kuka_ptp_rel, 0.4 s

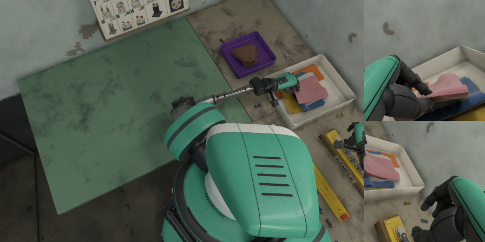R joints 61 54 -60 114 51 -52 29, 537 -111 1025, 22 13 -97, 84 49 26, 16, tips 15 25 124, 15 69 125, 7 44 74, -10 40 66, -21 39 59. L joints 19 32 -24 91 45 -19 3, 612 166 898, 51 -36 -78, -79 16 -59, 0, tips 15 -38 125, 18 -53 126, 6 -45 63, -10 -43 56, -22 -42 51. Torso joints 312. Base. Camera -188 -19 2042, 24 31 -92, 79 -61 0

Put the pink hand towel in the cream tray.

R: GRIP(16.6)
L: PTP_REL {A1 -0.02, A2 -0.04, A3 0.32, A4 0.28, A5 -0.40, A6 -1.82, A7 0.66}
L: GRIP(0.3)
